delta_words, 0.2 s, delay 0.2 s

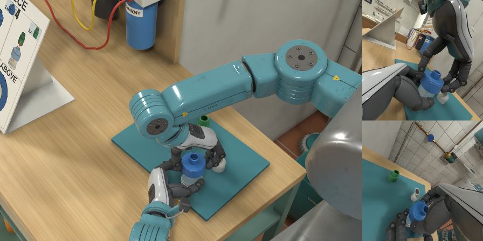R 99 916 702, 0 100 0, 96 0 28, 48, tips 15 13 124, 21 76 126, 4 76 125. L 96 954 699, 74 34 58, 61 0 -79, 36, tips 17 -20 124, 21 -69 126, 4 -72 125. Base. Camera 993, 6 74 67, 100 -8 0

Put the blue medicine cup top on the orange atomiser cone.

R near 3 ccw 5 open 18t500493500i500512499m500509500 L down 1 tipaway 0 close 14t502479495i500513497m500508498 B500500500
